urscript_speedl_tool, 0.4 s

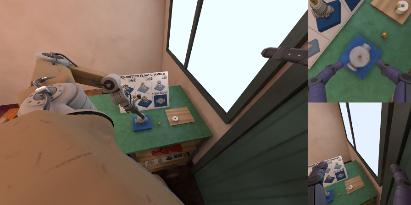R 272 75 168, 15 27 95, 97 16 -20, 126, tips 0 -74 146, 0 74 147. L -104 536 428, 24 93 29, 76 0 -65, 66, tips 0 42 146, 0 -41 146. Base. Head 49 45. Camera 669, 0 70 71, 100 0 0

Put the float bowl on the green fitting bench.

speedl(in_tool([0.000, 0.000, 0.001, 0.00, 0.00, 0.00]), a=5) # right
rq_move(0) # right
set_thumb([0.000, 0.000, 0.000]) # right
set_index([0.000, 0.000, 0.000]) # right
speedl(in_tool([0.002, 0.002, 0.080, -0.01, 0.00, -0.01]), a=5) # left
rq_move(120) # left
set_thumb([0.000, 0.000, 0.000]) # left
set_index([0.000, 0.000, 0.000]) # left
set_base([0.000, 0.000, 0.000])
set_head([0.00, 0.00])
